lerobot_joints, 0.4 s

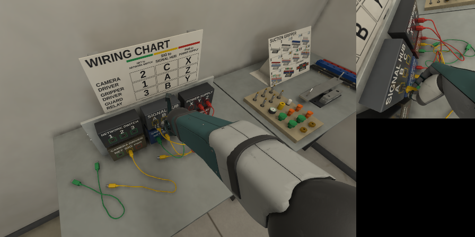R joints -77 24 102 23 115, 183 616 164, -38 74 -55, 71 -14 -69, 1, tips 16 35 124, 16 59 125, 7 45 63. Torso joints 598. Base. Head 53 49. Camera -12 235 698, 40 52 -75, 79 -61 0
{"j1.pos": -76.5, "j2.pos": 23.9, "j3.pos": 101.9, "j4.pos": 22.7, "j5.pos": 114.8, "grip.pos": 2, "thumb_x.pos": 15.9, "thumb_y.pos": 35.4, "thumb_z.pos": 123.7, "index_x.pos": 16.0, "index_y.pos": 59.3, "index_z.pos": 124.9, "middle_x.pos": 6.5, "middle_y.pos": 44.6, "middle_z.pos": 63.0, "t1.pos": 598.3, "forward.pos": 0.0, "left.pos": 0.0, "turn_left.pos": 0.0, "pan.pos": 52.6, "tilt.pos": 48.7}

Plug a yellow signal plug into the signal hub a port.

{"j1.pos": -76.5, "j2.pos": 24.1, "j3.pos": 101.8, "j4.pos": 22.4, "j5.pos": 114.7, "grip.pos": 0, "thumb_x.pos": 22.0, "thumb_y.pos": 71.4, "thumb_z.pos": 104.7, "index_x.pos": 23.0, "index_y.pos": 24.9, "index_z.pos": 105.2, "middle_x.pos": 6.5, "middle_y.pos": 44.6, "middle_z.pos": 63.0, "t1.pos": 598.3, "forward.pos": 0.2, "left.pos": 0.0, "turn_left.pos": 0.0, "pan.pos": 52.6, "tilt.pos": 48.6}
